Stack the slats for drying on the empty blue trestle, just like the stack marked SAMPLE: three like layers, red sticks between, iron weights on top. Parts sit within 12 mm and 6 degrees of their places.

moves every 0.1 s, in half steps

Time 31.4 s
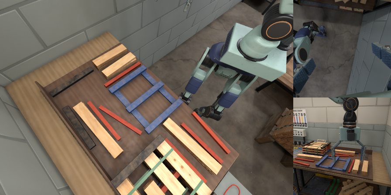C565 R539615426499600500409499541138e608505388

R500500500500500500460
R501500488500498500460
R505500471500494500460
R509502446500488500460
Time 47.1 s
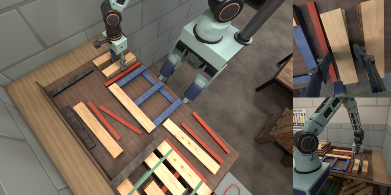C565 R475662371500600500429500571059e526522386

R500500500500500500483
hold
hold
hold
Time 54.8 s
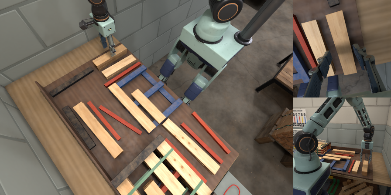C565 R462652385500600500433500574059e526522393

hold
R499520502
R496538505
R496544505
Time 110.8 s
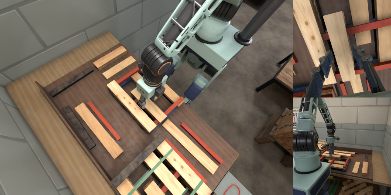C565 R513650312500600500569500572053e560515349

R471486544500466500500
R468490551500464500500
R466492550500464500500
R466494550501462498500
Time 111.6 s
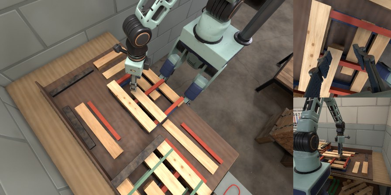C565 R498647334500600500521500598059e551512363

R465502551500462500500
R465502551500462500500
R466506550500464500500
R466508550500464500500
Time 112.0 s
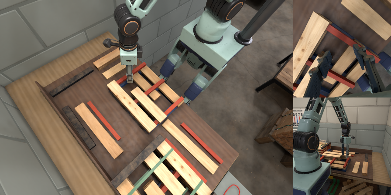C565 R491648346500600500492500600059e545513369

R466508550500464500500
R466508550500462500500
R468512548500462500500
R468516548500464500500
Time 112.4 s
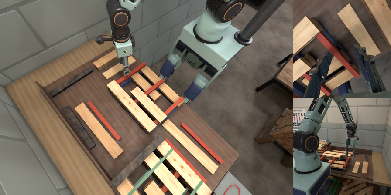C565 R484650357501600500464500593059e539514375

R468520548499464502500
R467524546499464502500
R472530539500466500500
R480532530500470500500
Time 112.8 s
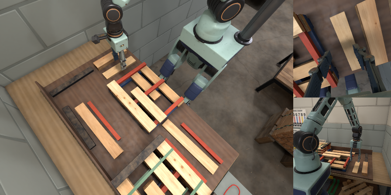C565 R477655367501600500440500580059e532518381

R486526522499476502500
R492520514499484502500
hold
hold
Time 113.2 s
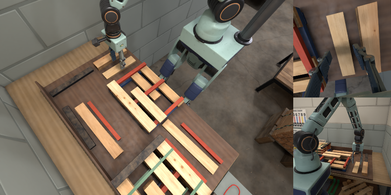C565 R475660370500600499430501572059e528521384

R500500500502500501500
hold
hold
R503520502500504500500
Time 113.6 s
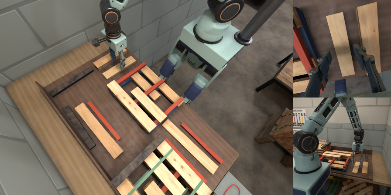C565 R475660370500600500430500572059e528521383

R505538504500508500500
R503542502
R500536500500502500500
R500524500
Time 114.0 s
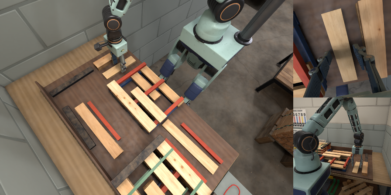C565 R475668371500600500433500574059e523525382

R500512500
hold
hold
R500500500500500500483
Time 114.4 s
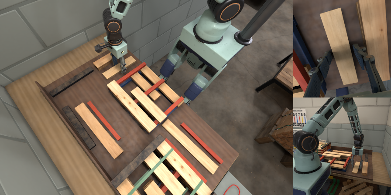C565 R475670371500600500433500574059e523526382

hold
hold
hold
hold
hold
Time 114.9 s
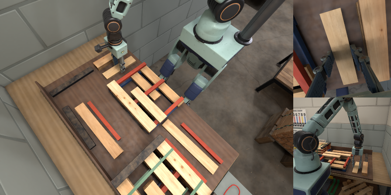C565 R475670371500600500433500574044e522526382

R500486500500500500490
R500472500500502500490
R500462500500514500490
R501460498500524500500
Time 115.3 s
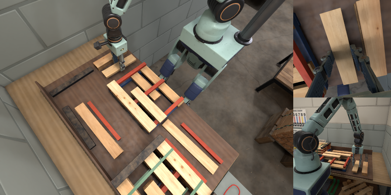C565 R475665371500600500436500577044e526523382

R502456497500532500500
R505452496501534498500
R508450493501536498500
R510450490500538500500
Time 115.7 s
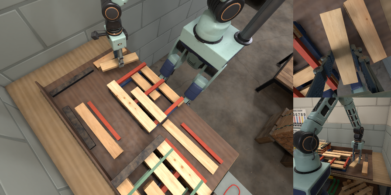C565 R476654370500600500458500591044e533517381

R515454487500536500500
R521458483501536498500
R526466477501536498500
R529472472500536500500
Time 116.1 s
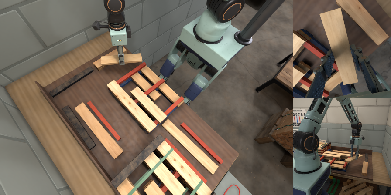C565 R481645366500600500485500599044e541512378

R536482470500536500500
R540492468501536498500
R539500467501536498500
R536504467500536500500
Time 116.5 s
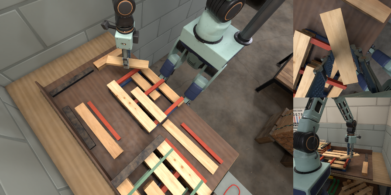C565 R489643359500600500513500599044e548510375

R539508467500536500500
R539510467500536500500
R537512468500536500500
R537514468500536500500
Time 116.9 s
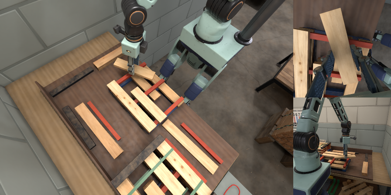C565 R497645351500600500540500592044e552509371

R537514468500536500500
R536514467500536500500
R533510470500534500500
R530508475500530500500
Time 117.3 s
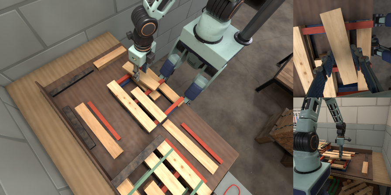C565 R505648344500600500563500577044e556509366

R525506481498522499500
R515502487498514499500
R508500493500508500500
hold
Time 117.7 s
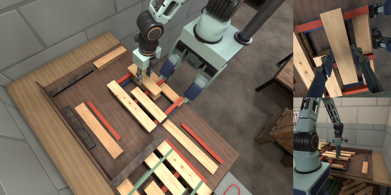C565 R509649341500600500573500569044e558509364

R501500498
hold
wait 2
R500512500
R498524499
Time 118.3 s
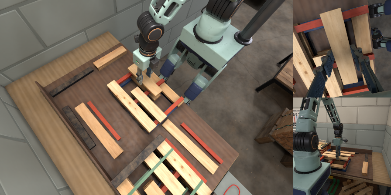C565 R509650341500600500573500569044e557509363

R498526499
R497520500
R499512502
R500506500500500500515
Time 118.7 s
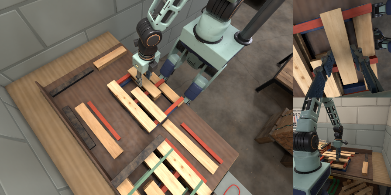C565 R508654341500600500573500569044e554512361

R503502500500500500509
hold
R500500500
hold
hold
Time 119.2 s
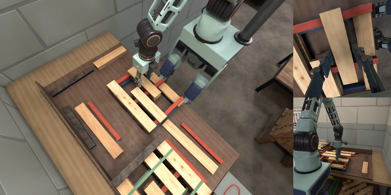C565 R509655341500600500573500569053e554512361

hold
R500484500
R495466496
R480458477
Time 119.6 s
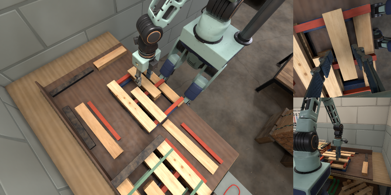C565 R508650340500600500573500569053e556510363

R460462457501500498512
R443474436
R434488426
R432498422501500498500
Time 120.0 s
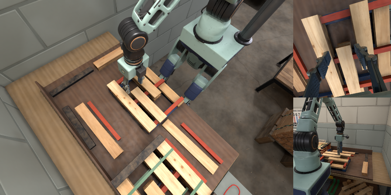C565 R495645326501600501572499569065e553514357

R430504421
R430508421
R432510422500502500500
R430514423
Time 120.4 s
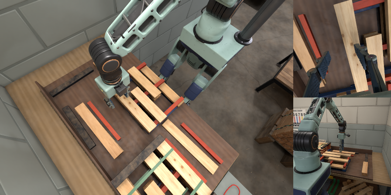C565 R480646308503600502573497568065e543527346

R430518423
R432520425499500502500
R433522423
R438526429499500502500
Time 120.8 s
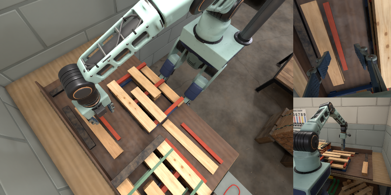C565 R465651292503600503573496568065e532546336

R444528439
R459524455
R472518471497500500500
R485508483
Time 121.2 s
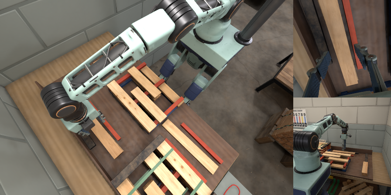C565 R457656283503600503573496568065e524565333

R495504494
hold
hold
R503520502500500500494
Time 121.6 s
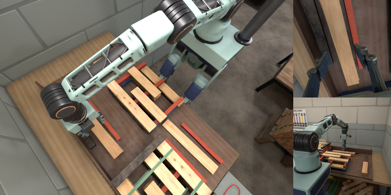C565 R457656283503600502573496568065e524567333

R506538505
R505544504
R500538500
R500526500
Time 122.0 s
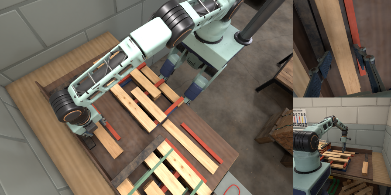C565 R458665283503600503573496568059e523570332

R500512500
R500504500
hold
hold
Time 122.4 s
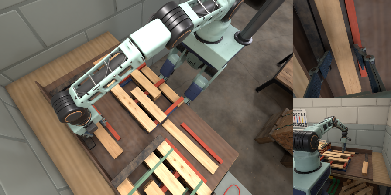C565 R458666283503600502573496568059e523571332

R500500500500498500483
hold
hold
hold
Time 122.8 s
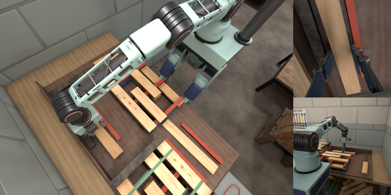C565 R458666283503600502572496569045e523571332

hold
hold
R502484501500500500490
R505466504500500500490
R523450520499500502490
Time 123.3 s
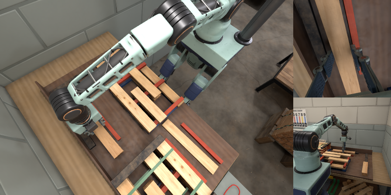C565 R459662284503600502572496569044e524567332

R545446537
R565446553
R575452563503500500500
R581462568
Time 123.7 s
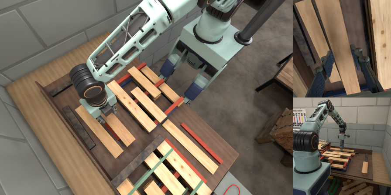C565 R473651296501600501573498569044e535542337

R585466570
R585470570
R585474570
R585478573
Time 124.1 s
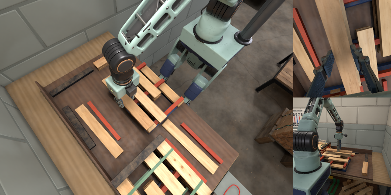C565 R492645311501600501573498569044e548523346

R583482572
R583486572
R585490570
R586496572
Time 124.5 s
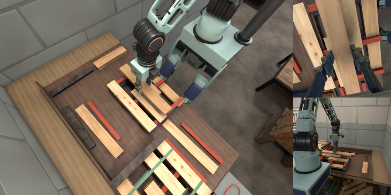C565 R511642327501600502573498569044e560510358

R583502572
R577514567
R569522558
R549528541
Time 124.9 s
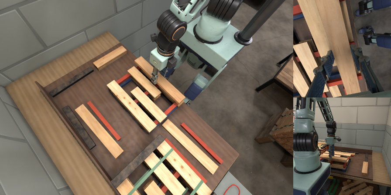C565 R527646341502600502573497569044e568505368

R529526525
R513516510
R503504502
hold
hold
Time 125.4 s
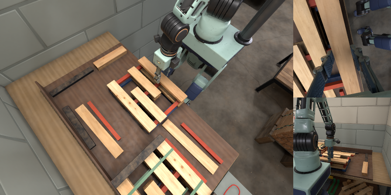C565 R529649343502600502573497569044e568505368

R498512496
R495526494
R495526494
R500520497
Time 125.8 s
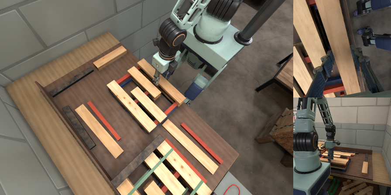C565 R529653342503600503573496569044e565507364

R500512500
R500506500500500500515
R500502500500500500508
hold
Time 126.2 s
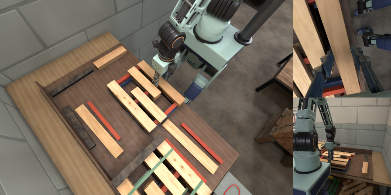C565 R529655342502600502573497569050e563508362

hold
hold
hold
R500482500
R504464495
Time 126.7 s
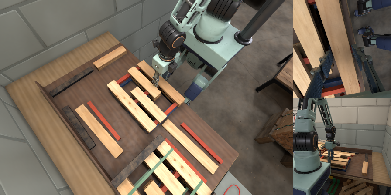C565 R529653342502600503573497569052e564507364

R520460470
R537466443500500500482
R550480422
R558492416
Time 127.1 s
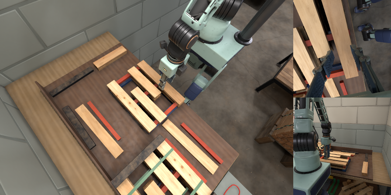C565 R536646331502600502573497569041e572505365

R560502413499500502500
R561508408
R561512411
R560516410
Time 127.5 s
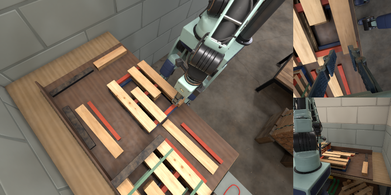C565 R550647311501600502573498569034e577508356

R559518411497498500500
R561520411
R561522411497500500500
R557526413
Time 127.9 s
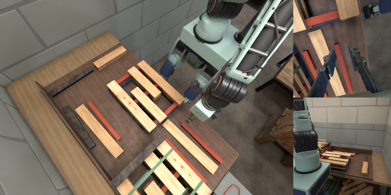C565 R563652291501600502572498569034e583515343

R552528419497500500500
R548530428
R536526447e511530466
R521518466e503520480
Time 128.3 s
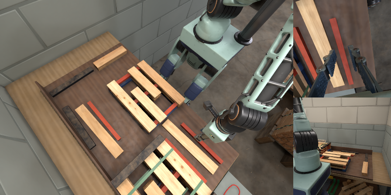C565 R574658275500600501572499569034e587523333

R508508483497500500500e502508491
hold
hold
hold
